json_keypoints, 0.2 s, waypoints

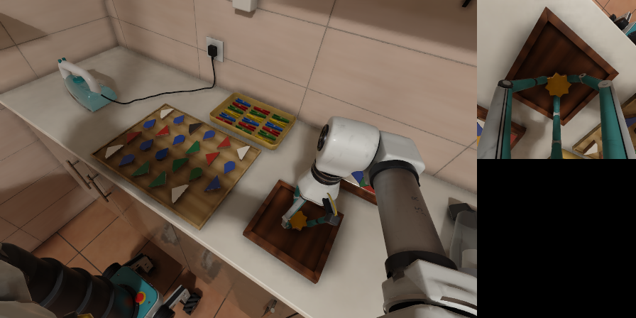R 469 -448 46, 0 1 -100, -10 100 1, 45, tips 0 -28 199, 27 15 200, -24 15 199. Base. Camera 144 -430 598, 56 31 -76, 54 -84 5
{"arm": {"points": [468.9, -448.3, 165.9, 472.0, -479.9, 45.7, 465.6, -415.3, 46.1], "thumb": [0.0, -27.5, 199.4], "index": [26.6, 15.4, 199.7], "middle": [-24.2, 14.6, 199.4]}, "base": [0.0, 0.0, 0.000]}

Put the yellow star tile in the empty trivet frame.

{"arm": {"points": [469.0, -448.5, 165.3, 471.7, -473.1, 45.3, 466.8, -423.4, 45.4], "thumb": [0.0, -22.5, 198.4], "index": [18.3, 10.4, 197.7], "middle": [-17.3, 13.4, 198.4]}, "base": [0.0, -0.1, 0.000]}
